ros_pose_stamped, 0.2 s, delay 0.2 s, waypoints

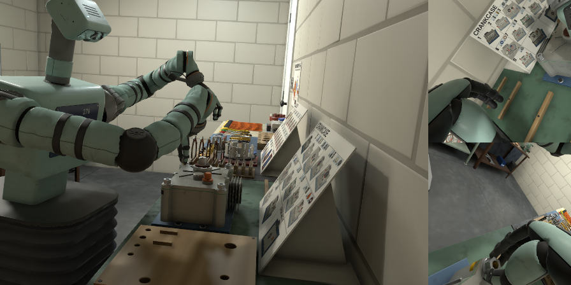R 365 171 982, 1 -1 -100, -55 83 -1, 13, tips 12 25 104, 18 50 105, 3 50 106. L 365 361 1093, 1 0 -100, -98 19 -1, 66, tips 13 0 105, 20 -79 106, 5 -78 105. Camera 741 -872 1241, -26 95 -18, 96 28 6
right_pose: {position: {x: 0.3648, y: 0.1713, z: 0.9824}, orientation: {x: -0.290, y: 0.957, z: -0.004, w: 0.002}}
right_gripper: {position: 0.0125}
right_thumb: {thumb_x: 0.0115, thumb_y: 0.0252, thumb_z: 0.1040}
right_index: {index_x: 0.0178, index_y: 0.0504, index_z: 0.1046}
right_middle: {middle_x: 0.0034, middle_y: 0.0503, middle_z: 0.1056}
left_pose: {position: {x: 0.3652, y: 0.3610, z: 1.0928}, orientation: {x: -0.635, y: 0.773, z: -0.003, w: 0.001}}
left_gripper: {position: 0.0661}
left_thumb: {thumb_x: 0.0128, thumb_y: 0.0000, thumb_z: 0.1047}
left_index: {index_x: 0.0199, index_y: -0.0788, index_z: 0.1057}
left_middle: {middle_x: 0.0051, middle_y: -0.0785, middle_z: 0.1051}

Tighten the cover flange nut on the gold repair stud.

right_pose: {position: {x: 0.3628, y: 0.1724, z: 0.9816}, orientation: {x: 0.151, y: 0.989, z: 0.000, w: 0.001}}
right_gripper: {position: 0.0000}
right_thumb: {thumb_x: 0.0144, thumb_y: 0.0359, thumb_z: 0.1010}
right_index: {index_x: 0.0169, index_y: 0.0438, index_z: 0.1027}
right_middle: {middle_x: 0.0038, middle_y: 0.0438, middle_z: 0.1025}
left_pose: {position: {x: 0.3646, y: 0.3615, z: 1.0927}, orientation: {x: -0.635, y: 0.772, z: -0.002, w: 0.001}}
left_gripper: {position: 0.0670}
left_thumb: {thumb_x: 0.0130, thumb_y: 0.0005, thumb_z: 0.1048}
left_index: {index_x: 0.0199, index_y: -0.0789, index_z: 0.1057}
left_middle: {middle_x: 0.0059, middle_y: -0.0786, middle_z: 0.1052}
